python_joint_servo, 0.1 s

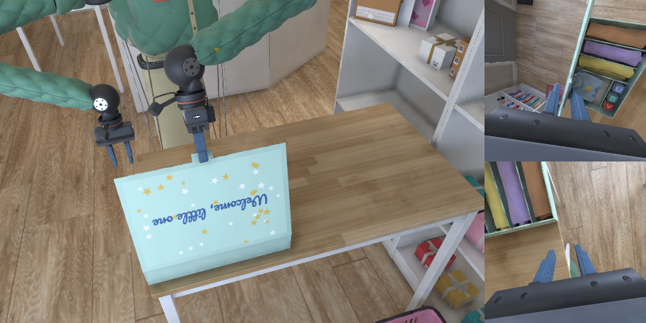R joints 85 74 -114 137 -127 69 81, 520 -345 156, 22 -3 -97, -15 -99 0, 38. L joints 101 12 -105 91 79 -70 -16, 837 -168 363, 38 -6 -93, -91 15 -38, 20. Torso joints 835. Base. Camera 1492 -335 962, -67 28 -68, 42 91 -4
right.servo_j([1.478, 1.294, -1.986, 2.393, -2.216, 1.207, 1.406])
right.gripper.move(0.038)
left.servo_j([1.769, 0.203, -1.826, 1.587, 1.373, -1.227, -0.279])
left.gripper.move(0.020)
torso.move(0.835)
base.move(0.000, 0.000, 0.000)

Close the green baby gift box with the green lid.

left.servo_j([1.773, 0.229, -1.848, 1.710, 1.260, -1.213, -0.148])
